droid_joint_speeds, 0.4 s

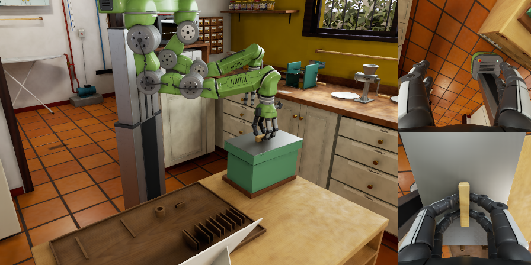R joints -17 5 67 31 47 -130 96, 552 -50 216, 0 0 -100, 85 -53 0, 11, tips 18 -14 146, 18 13 146, -18 13 146, -18 -14 146. L joints 27 -40 96 55 59 -146 122, 395 355 255, 0 0 -100, 0 -100 0, 126, tips 18 74 147, 18 -74 147, -18 -74 147, -18 74 147. Torso joints 832. Base. Camera 787 -1255 725, -38 85 -38, 92 40 -1

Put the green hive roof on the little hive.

[0.01, -0.02, 0.00, 0.01, -0.01, 0.02, -0.02, 1.00, 0.000, 0.000, 0.000, 0.000, 0.000, 0.000, 0.000, 0.000, 0.000, 0.000, 0.000, 0.000, 0.00, 0.00, 0.00, 0.00, 0.00, 0.00, 0.00, 0.00, 0.000, 0.000, 0.000, 0.000, 0.000, 0.000, 0.000, 0.000, 0.000, 0.000, 0.000, 0.000, 0.000, 0.000, 0.000, 0.000]
